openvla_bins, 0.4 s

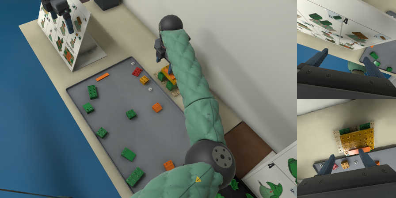R 71 -149 958, -5 53 84, 59 70 -41, 73. L -354 -313 883, -5 54 84, 70 62 -35, 110. Camera 1594, 5 -53 -84

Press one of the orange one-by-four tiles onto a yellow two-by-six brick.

127 133 136 128 128 128 169 128 128 127 128 128 128 255
